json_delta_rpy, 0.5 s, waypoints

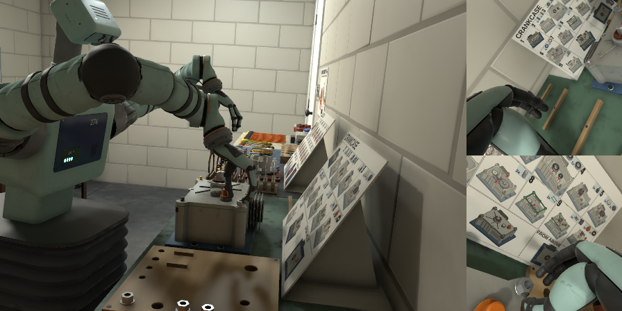R 525 -20 992, 0 0 -100, 96 -28 0, 27, tips 13 19 104, 18 59 105, 3 59 105. L 365 362 1092, 0 0 -100, -98 19 -1, 66, tips 13 0 105, 20 -79 106, 5 -78 105. Camera 741 -872 1241, -26 95 -18, 96 28 6

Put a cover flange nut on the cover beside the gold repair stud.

{"right": {"position": {"x": -61.8, "y": -187.0, "z": 3.0}, "rotation": {"roll": 0.1, "pitch": 0.1, "yaw": 33.8}, "thumb": {"thumb_x": -0.4, "thumb_y": 0.1, "thumb_z": 0.0}, "index": {"index_x": 0.0, "index_y": 0.2, "index_z": 0.0}, "middle": {"middle_x": 0.0, "middle_y": 0.1, "middle_z": 0.0}}, "left": {"position": {"x": -0.3, "y": -1.0, "z": 0.5}, "rotation": {"roll": 0.1, "pitch": 0.0, "yaw": 0.0}, "thumb": {"thumb_x": 0.3, "thumb_y": 0.4, "thumb_z": 0.1}, "index": {"index_x": 0.0, "index_y": -0.1, "index_z": 0.0}, "middle": {"middle_x": 0.8, "middle_y": -0.1, "middle_z": 0.1}}}
